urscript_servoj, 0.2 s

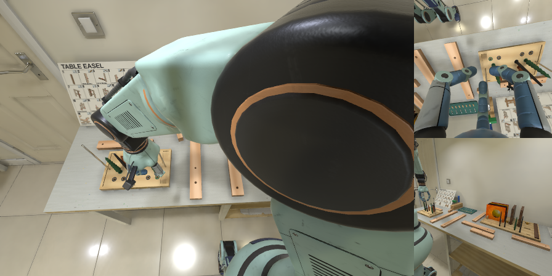R joints -57 22 106 -6 48 4, 258 399 218, 1 2 -100, 55 84 2, 28, tips 0 -22 146, 19 11 146, -19 11 146. Torso joints 302. Base. Camera 40 213 742, 54 3 -84, 5 -100 0
servoj([-0.9905, 0.3921, 1.8513, -0.1109, 0.8291, 0.0721])
rq_move(205)
set_thumb([0.000, -0.022, 0.146])
set_index([0.019, 0.011, 0.146])
set_middle([-0.019, 0.011, 0.146])
set_torso([0.302])
set_base([0.000, 0.000, 0.0000])

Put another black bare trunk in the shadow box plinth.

servoj([-0.9194, 0.2981, 1.9846, -0.1061, 0.7975, 0.0079])
set_middle([-0.020, 0.012, 0.146])
set_base([0.000, 0.000, 0.0001])
